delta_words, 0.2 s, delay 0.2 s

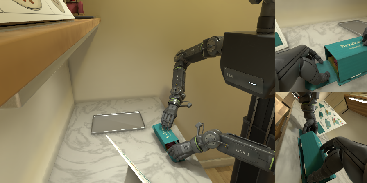R 153 534 833, -26 91 -31, -32 -38 -87, 71, tips 13 -3 105, 18 81 106, 3 81 105, -10 82 102, -23 82 89. L 158 577 689, -16 81 56, 97 2 26, 15, tips 16 -21 103, 14 -62 104, 5 -37 61, -8 -34 54, -18 -33 49. Base. Camera 1408, -1 37 93, 100 2 0

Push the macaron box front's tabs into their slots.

R right 2 down 11 away 1 tipnear 2 ccw 5 tipleft 1 close 1t500500500i500499500m500499500r500500500l500500500 L right 2 down 10 away 1 tipright 1 open 7t497505501i498499501m500500499l500500500
